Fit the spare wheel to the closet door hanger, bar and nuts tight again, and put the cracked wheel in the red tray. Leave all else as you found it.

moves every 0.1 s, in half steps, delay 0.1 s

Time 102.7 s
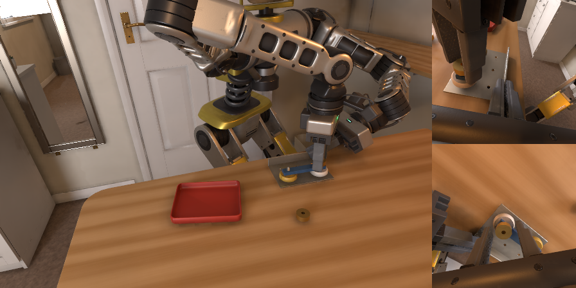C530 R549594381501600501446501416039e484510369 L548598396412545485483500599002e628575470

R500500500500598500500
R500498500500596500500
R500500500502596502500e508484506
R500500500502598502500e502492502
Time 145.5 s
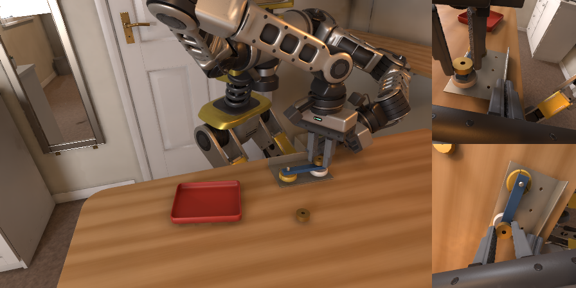C530 R549594381501600501433500575025e486505372 L548598397412545485484500599003e628575470

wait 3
R500500500500492500500
R500500500500474500500
R500500500500462500500
R500500502500460500500
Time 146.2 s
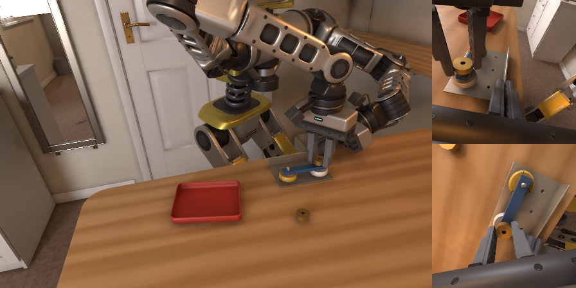C530 R549594381501600501427500568025e486505372 L548598397412545485484500599003e628575469

R500500502500460498500
R500500500500460498500
R500500500500460500500
R500500500500460500500
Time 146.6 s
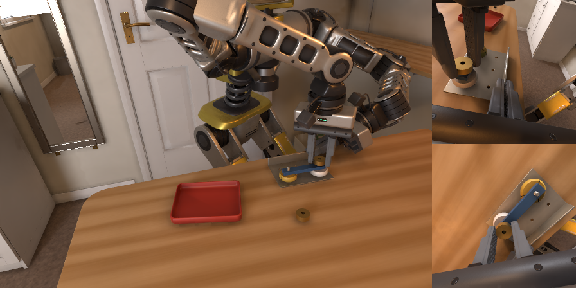C530 R549594381501600501410500543025e485506371 L548598397412545485484500599002e628575470

R500500500500460498500
R500500500498460498500
R500500500498460500500
R500500500500460500500
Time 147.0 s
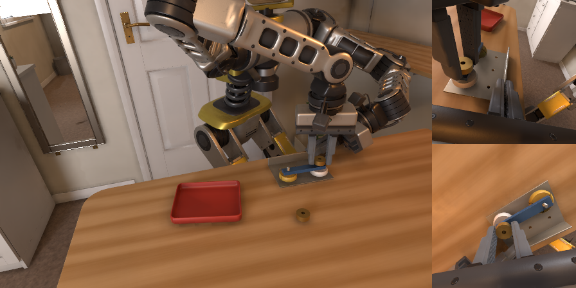C530 R549594381501600501401501513025e484508371 L548598397412545485484500599002e628575469

R500500500500460500500
R500500500500464500500
R500500500500478498500
hold
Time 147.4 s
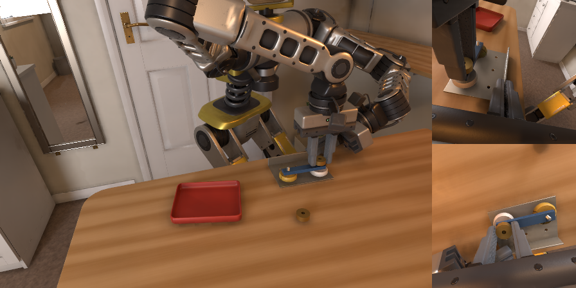C530 R549594381501600501401501483025e484508370 L548598397412545485484500599003e628575469

hold
R500500500500492500500
R500500500500454500500
R500500500500412498500
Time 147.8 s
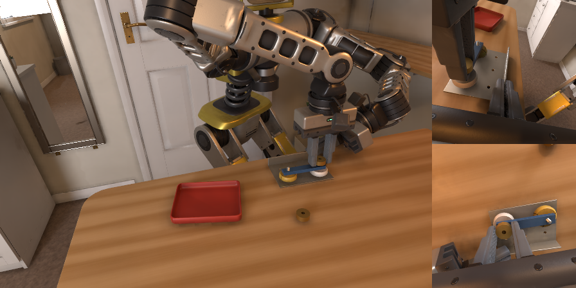C530 R549594381501600501403501477025e484509370 L548598397412545485484500599002e628575469

R500500500500394498500
R500500500498392498500
R500500500498392498500
R500500502500390498500
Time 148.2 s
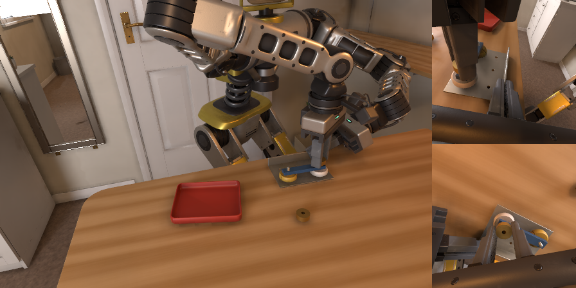C530 R549594381501600501452501412025e483512369 L548598397412545485484500599002e628575469

R500500502500390498500
R500500500500416500500
R500500500500460500500
hold
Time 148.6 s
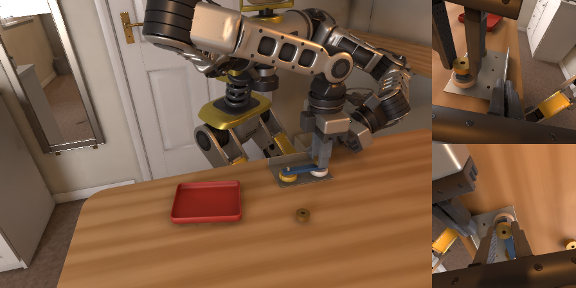C530 R549594381501600502516501401025e483513368 L548598397412545485484500599002e628575470

hold
R500498500
R500496500
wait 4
R500498500
hold
hold
R500498500500500500514
hold
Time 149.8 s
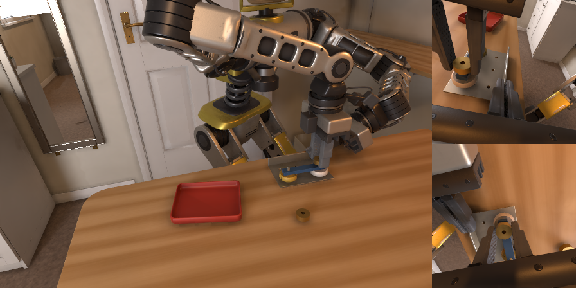C530 R549594381501600501520501402025e483513368 L548598396412545485484500599002e628575469

hold
hold
hold
hold
R500500502500506500500
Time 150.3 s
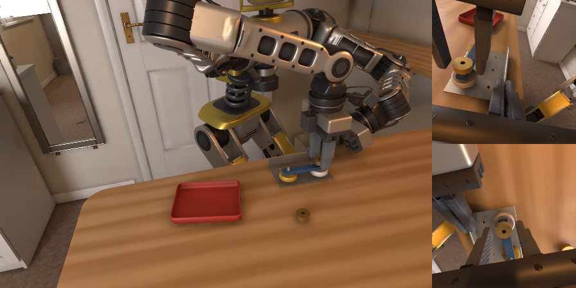C530 R550593381501600501520501402039e482513368 L548598396412545485483500599002e628575469

R500500502500512500500
R500500502500522500500
R500500502500536502500
R500500500500560502500
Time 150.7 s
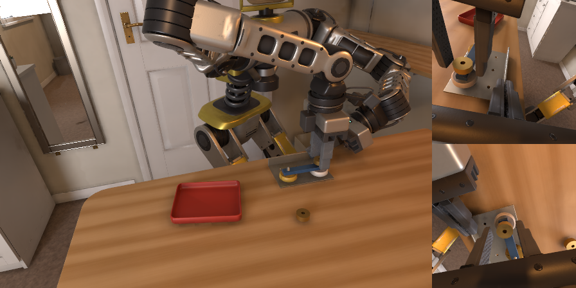C530 R549593381501600501507501400039e483512369 L548598396412545485483500599002e628575469

R500500498502584500500e502492504
R500500500502596500500
R500500500500598502500
R500500500500598502500e506486506
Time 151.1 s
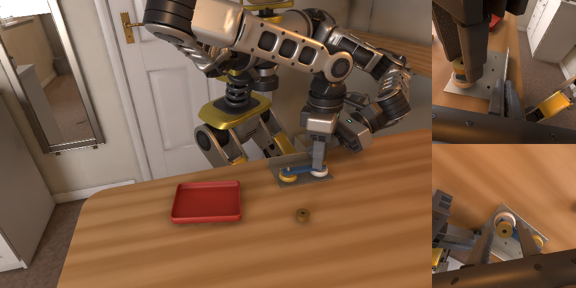C530 R549593381501600502446502416039e483510370 L548598396412545485483500599002e628575470

R500500500500598502500
R498500500502596502500
R500500500502596502500
R500500500500598500500e504488508
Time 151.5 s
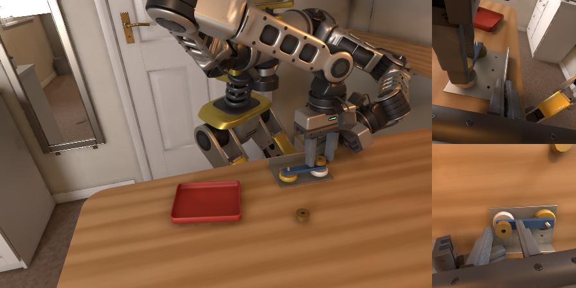C530 R549593381501600502403501475039e485506371 L548598397412545485483500599002e628575470

R500500500500598502500e496504498
R500500500500596502500
R500500500500594502500e504496502
R500498502500576500500e496508496
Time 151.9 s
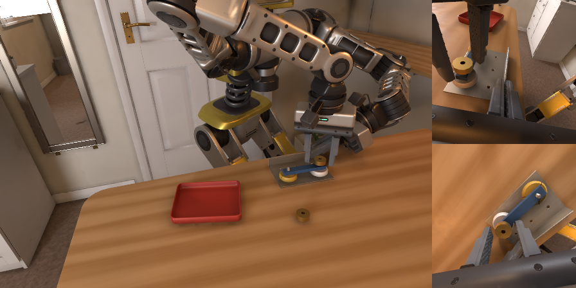C530 R549593381501600501412500547039e486504372 L548598397412545485483500599003e628575470

R500500500502554500500
R500500500502530500500
hold
hold
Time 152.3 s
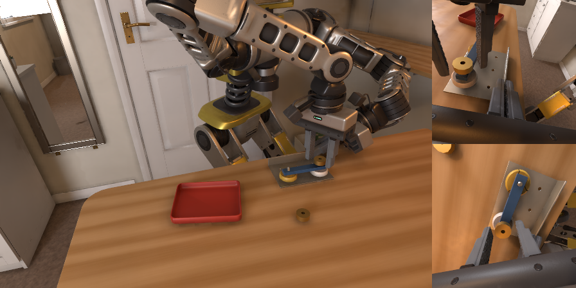C530 R549593381501600502434499575039e485505372 L548598397412545485483500599002e628575470

R500500500500498500496
hold
R500500500498500500496
hold
